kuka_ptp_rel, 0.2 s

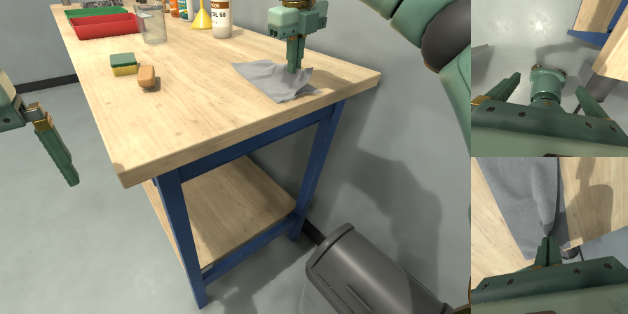R joints 138 51 -97 64 150 -144 78, 622 -456 950, -3 -11 -99, -17 -98 11, 3. L joints 139 21 -94 90 164 -122 112, 526 68 944, -13 0 -99, 0 -100 0, 110. Torso joints 101. Camera 259 -47 1135, 63 -42 -65, -56 -83 0

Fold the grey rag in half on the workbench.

R: PTP_REL {A1 1.82, A2 -1.78, A3 -1.79, A4 0.56, A5 1.58, A6 -0.86, A7 2.56}
R: GRIP(5.2)
L: PTP_REL {A1 -0.01, A2 0.12, A3 0.02, A4 0.10, A5 -0.02, A6 0.02, A7 -0.02}
